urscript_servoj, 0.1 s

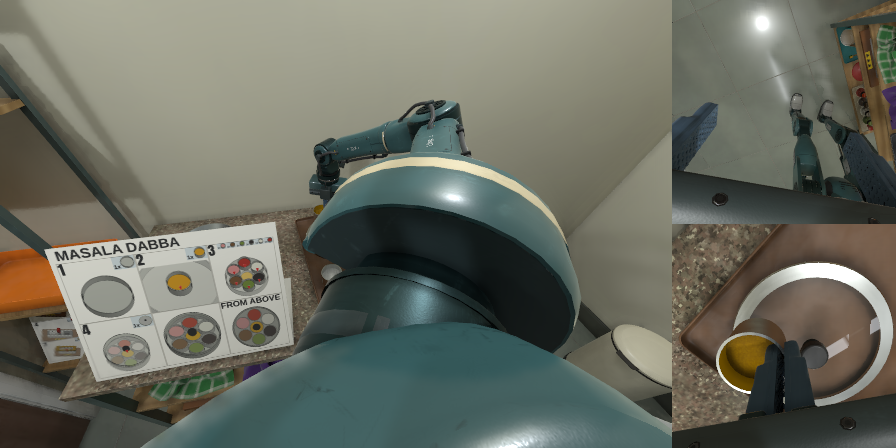R joints 69 89 -96 77 -84 64 -115, 332 -624 934, 1 -1 -100, -98 -20 0, 4. L joints -26 133 34 94 128 -87 26, 439 330 1263, 0 0 -100, 0 -100 0, 110. Torso joints 506. Base. Head -66 43. Camera 63 -76 1440, 30 -67 -68, -91 -41 0
servoj([1.2074, 1.5539, -1.6704, 1.3379, -1.4688, 1.1131, -2.0065]) # right
rq_move(247) # right
servoj([-0.4562, 2.3252, 0.5956, 1.6454, 2.2315, -1.5268, 0.4548]) # left
rq_move(0) # left
set_torso([0.506])
set_base([0.000, 0.000, 0.0000])
set_head([-1.1517, 0.7496])

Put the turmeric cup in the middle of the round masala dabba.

servoj([1.2476, 1.5146, -1.6165, 1.3991, -1.5227, 1.2038, -1.8112]) # right
rq_move(255) # right
servoj([-0.4571, 2.3257, 0.5957, 1.6444, 2.2317, -1.5267, 0.4542]) # left
set_base([0.000, 0.000, 0.0001])
set_head([-1.1488, 0.7496])
